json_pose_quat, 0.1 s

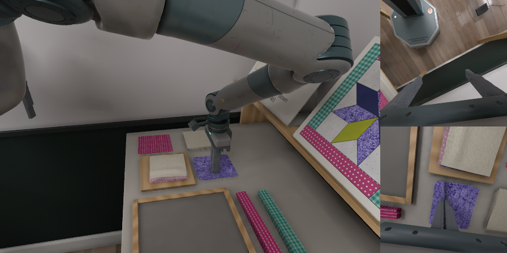R 474 -423 17, 0 0 -100, 93 36 0, 2. L 443 276 194, 0 0 -100, 0 100 0, 128. Base. Camera -222 -438 598, 85 13 -51, 15 -99 1
{"right": {"position": [0.474, -0.423, 0.017], "rotation": [0.001, -0.567, -0.823, -0.001], "gripper": 0.002}, "left": {"position": [0.443, 0.276, 0.194], "rotation": [0.001, 0.000, -1.000, 0.000], "gripper": 0.128}, "base": [0.000, 0.000, 0.000]}

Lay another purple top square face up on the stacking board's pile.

{"right": {"position": [0.475, -0.423, 0.026], "gripper": 0.003}, "left": {"rotation": [0.000, 0.000, -1.000, 0.000]}}
